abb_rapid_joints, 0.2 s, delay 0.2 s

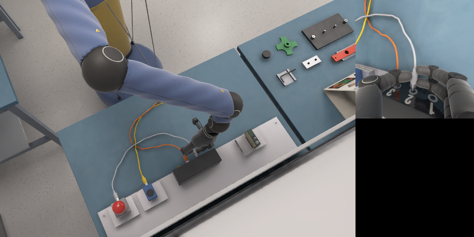R joints 98 20 -130 75 -75 11 72, 855 -284 47, -13 -31 -94, 29 89 -34, 6, tips 0 -17 158, 15 11 160, -15 14 160. Torso joints 806. Camera 1003 -560 1274, -22 26 -94, 74 67 1
MoveAbsJ [97.7,19.8,-130.0,75.3,-74.9,11.2,71.6], vmax, fine, tool0;
g_MoveTo 6.5;
Set_thumb [0.0,-16.6,157.8];
Set_index [15.2,11.0,159.5];
Set_middle [-15.2,13.7,159.9];
Set_torso [806.4];

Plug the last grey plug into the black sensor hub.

MoveAbsJ [97.1,19.2,-130.3,72.8,-74.8,11.7,70.0], vmax, fine, tool0;
g_MoveTo 0.0;
Set_thumb [0.0,-1.4,149.2];
Set_index [15.2,-2.0,152.3];
Set_middle [-15.2,0.1,152.8];
